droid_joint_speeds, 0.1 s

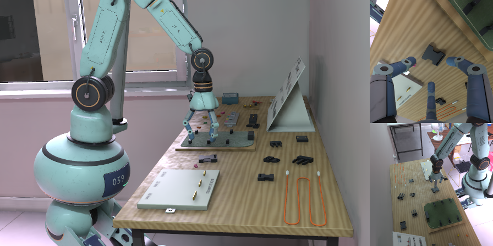R joints -20 6 128 -7 37 -2, 316 119 90, 0 -1 -100, 89 46 -1, 71, tips 0 -44 146, 37 21 147, -37 21 147. Torso joints 184. Base. Camera 961 -1192 482, -47 85 -23, 88 47 -5

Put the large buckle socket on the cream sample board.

[-0.03, 0.14, 0.02, -0.03, -0.15, 0.06, 0.50, 0.000, 0.000, 0.000, 0.000, 0.000, 0.000, 0.000, 0.000, 0.000, 0.000, 0.000, 0.000, 0.00]
